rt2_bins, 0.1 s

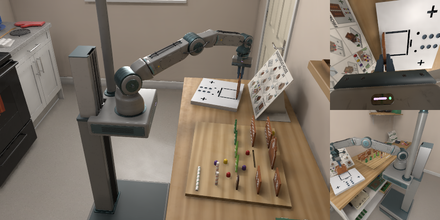R 649 399 157, 0 -1 -100, -97 23 -1, 6. Base. Camera 395 -1271 984, -10 83 -55, 99 11 -1

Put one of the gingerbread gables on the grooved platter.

0 128 128 128 128 128 128 243 128 128 128
